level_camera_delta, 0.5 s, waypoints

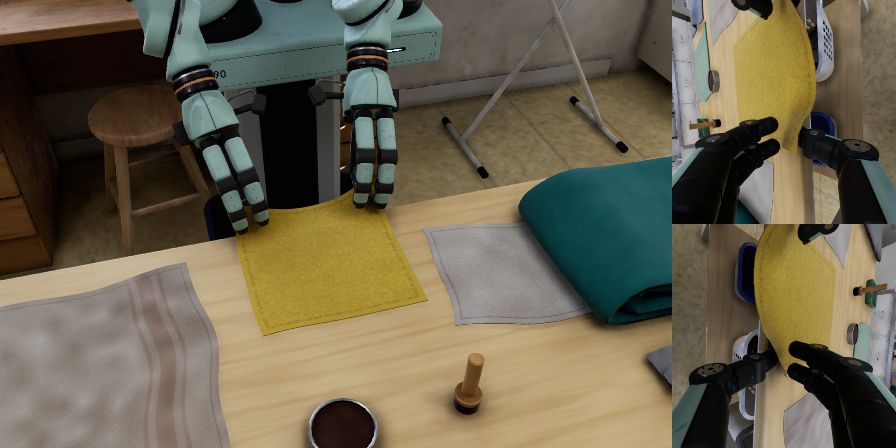R -124 601 681, 37 71 -60, 19 -69 -70, 12, tips 0 -19 175, 15 15 176, -15 15 176. L 42 600 727, 0 71 -71, -19 69 69, 14, tips 0 20 176, 15 -16 177, -15 -16 177. Camera 630, 0 67 74, 100 0 0

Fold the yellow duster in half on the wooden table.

R499504502500500500497t500503500i500499501m500499501 L500504503500500500493t500495499i500503500m500503500
